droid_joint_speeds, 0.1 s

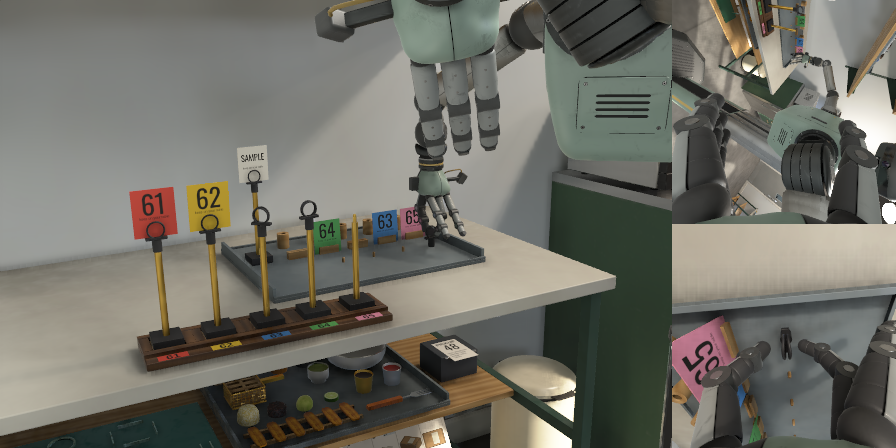R joints 87 75 -125 73 -54 10 -41, 412 -628 55, 0 0 -100, -68 73 1, 31, tips 0 -25 145, 23 101 131, 0 24 146, -23 102 129. L joints 56 142 -61 129 -41 85 -131, 207 365 495, 11 -87 -47, 24 -44 87, 126, tips 0 76 145, 23 -74 147, 0 -74 147, -23 -74 147. Torso joints 894. Base. Camera 101 1000 527, 31 -91 -27, -95 -31 -3

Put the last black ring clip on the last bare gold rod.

[-0.21, -0.12, -0.01, -0.14, 0.21, 0.07, 0.05, 0.75, 0.000, 0.000, 0.000, 0.000, 0.000, 0.000, 0.000, 0.000, 0.000, 0.000, 0.000, 0.000, 0.00, 0.00, 0.00, 0.00, 0.00, 0.00, 0.00, 0.00, 0.000, 0.000, 0.000, 0.000, 0.000, 0.000, 0.000, 0.000, 0.000, 0.000, 0.000, 0.000, 0.000, 0.000, 0.000, 0.00]
